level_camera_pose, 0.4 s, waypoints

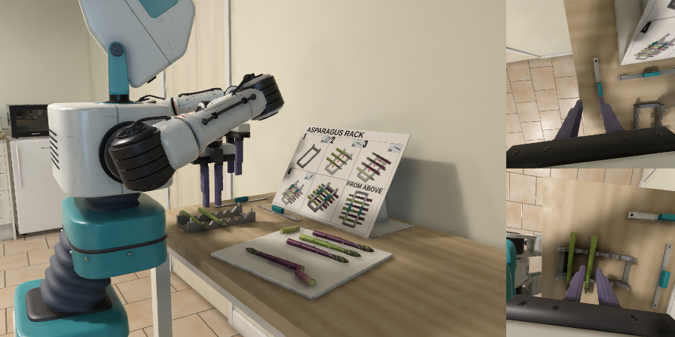R -119 310 1191, 0 100 1, 86 0 51, 26. L -65 265 1449, -1 100 0, 55 0 -83, 39. Base. Camera 376, 0 18 98, 100 0 0
R470578548500600501586500551026 L484566612499600500555500417039 B500500500

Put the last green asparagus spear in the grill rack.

R498576527500600500581500558031
